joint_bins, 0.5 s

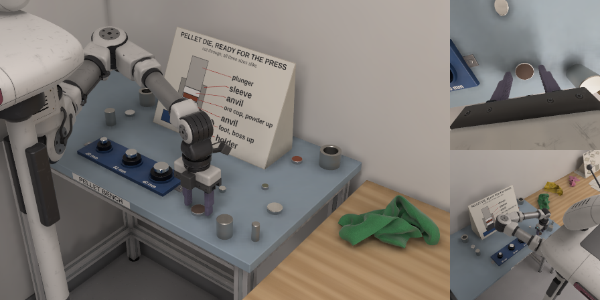R joints -26 101 98 134 88 78 73, 508 -224 22, 1 1 -100, 0 -100 -1, 55. Torso joints 631. Base. Camera -449 -1058 992, 66 52 -54, 62 -79 0

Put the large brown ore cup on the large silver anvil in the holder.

129 126 132 127 131 127 127 86 128 128 128 128
